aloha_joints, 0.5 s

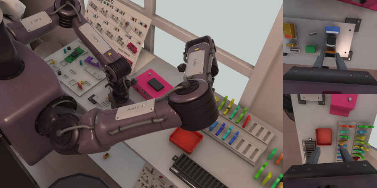R joints 127 44 -136 93 -70 24 -145, 524 -311 203, 0 1 -100, 99 13 0, 60. L joints 92 0 -114 95 -66 0 5, 375 -54 42, 0 0 -100, 1 -100 0, 35. Torso joints 820. Base. Camera -73 -594 1038, 46 44 -77, 69 -73 0
[1.606, 0.008, -1.987, 1.663, -1.152, -0.009, 0.084, 0.32, 2.209, 0.771, -2.375, 1.614, -1.216, 0.426, -2.535, 0.55, 0.820, 0.000, 0.000, 0.000]

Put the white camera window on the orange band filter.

[1.592, 0.006, -1.999, 1.648, -1.140, -0.016, 0.073, 0.41, 2.208, 0.769, -2.376, 1.612, -1.216, 0.428, -2.536, 0.55, 0.820, 0.000, 0.000, 0.000]
